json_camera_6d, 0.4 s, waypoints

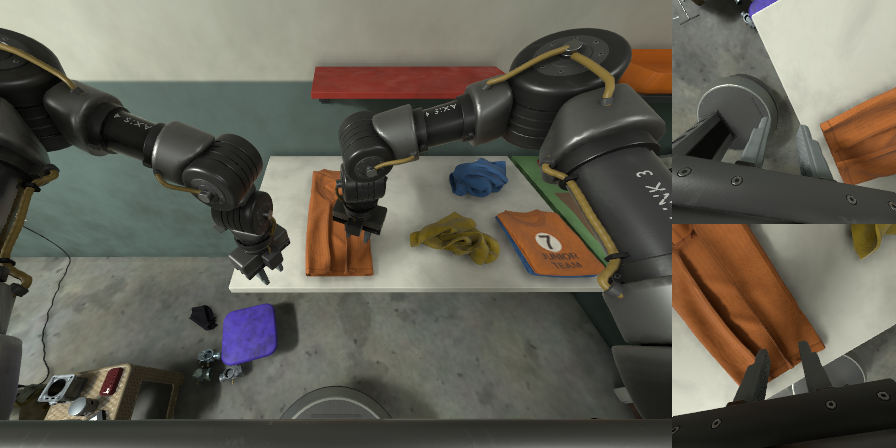R 56 28 614, 4 51 86, 93 30 -22, 35. L -148 112 551, 1 65 76, 61 -61 51, 32. Base. Head 0 49. Camera 1393, 0 -66 -75
{"right": {"position": [0.056, 0.028, 0.614], "rotation": [0.371, -0.805, 0.463, 0.928, 0.299, -0.222], "gripper": 0.035}, "left": {"position": [-0.148, 0.112, 0.551], "rotation": [-0.792, -0.459, 0.403, 0.611, -0.609, 0.505], "gripper": 0.032}, "base": [0.000, 0.000, 0.000], "head": [-0.002, 0.850]}

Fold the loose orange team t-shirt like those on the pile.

{"right": {"position": [0.065, 0.046, 0.618], "rotation": [0.665, -0.646, 0.376, 0.746, 0.547, -0.379], "gripper": 0.032}, "left": {"position": [-0.126, 0.105, 0.571], "rotation": [-0.897, -0.337, 0.286, 0.442, -0.706, 0.554], "gripper": 0.036}, "base": [0.000, 0.000, 0.000], "head": [-0.002, 0.850]}
